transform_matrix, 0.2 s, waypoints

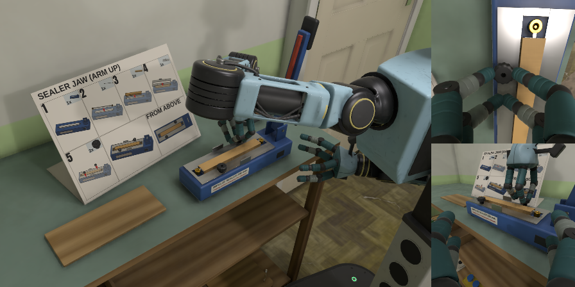R 206 196 92, 56 83 -2, 83 -56 1, 112, tips 19 -66 131, 19 66 131, -19 66 131, -19 -66 131. L 356 325 86, 0 0 -100, -96 -28 0, 18, tips 19 17 130, 19 -17 131, -19 -6 127, -19 5 127. Base. Camera -430 750 757, 71 -33 -62, -39 -92 4
right matrix: 0.004 0.831 0.557 0.206 0.016 -0.557 0.830 0.196 1.000 0.006 -0.016 0.092; gripper: 0.112; thumb: 0.019 -0.066 0.131; index: 0.019 0.066 0.131; middle: -0.019 0.066 0.131; ring: -0.019 -0.066 0.131
left matrix: 0.275 -0.961 0.005 0.356 -0.961 -0.275 -0.003 0.325 0.004 -0.004 -1.000 0.086; gripper: 0.018; thumb: 0.019 0.017 0.130; index: 0.019 -0.017 0.131; middle: -0.019 -0.006 0.127; ring: -0.019 0.005 0.127
base: 0.000 0.000 0.000

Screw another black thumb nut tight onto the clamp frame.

right matrix: 0.003 0.831 0.557 0.205 0.016 -0.557 0.831 0.196 1.000 0.006 -0.015 0.093
left matrix: 0.146 -0.989 0.004 0.357 -0.989 -0.146 0.002 0.325 -0.001 -0.004 -1.000 0.086; gripper: 0.004; thumb: 0.018 0.004 0.125; index: 0.019 0.006 0.120; middle: -0.019 0.005 0.122; ring: -0.019 -0.005 0.122
